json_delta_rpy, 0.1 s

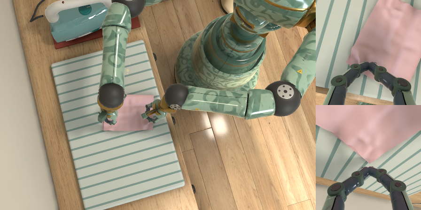R 577 -245 76, 34 -4 -94, 14 99 0, 0, tips 0 -3 97, 0 3 97. L 506 -144 77, 40 -30 -87, -59 -81 1, 0, tips 0 5 96, 0 -2 97. Camera 584 -70 970, -14 -7 -99, -49 87 0

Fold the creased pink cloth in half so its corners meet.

{"right": {"position": {"x": -0.3, "y": -0.5, "z": 3.9}, "thumb": {"thumb_x": 0.0, "thumb_y": -3.8, "thumb_z": 0.6}, "index": {"index_x": 0.0, "index_y": 4.1, "index_z": 1.1}}, "left": {"position": {"x": -0.4, "y": 0.4, "z": 4.1}, "thumb": {"thumb_x": 0.0, "thumb_y": 3.9, "thumb_z": 1.1}, "index": {"index_x": 0.0, "index_y": -4.6, "index_z": 1.1}}}
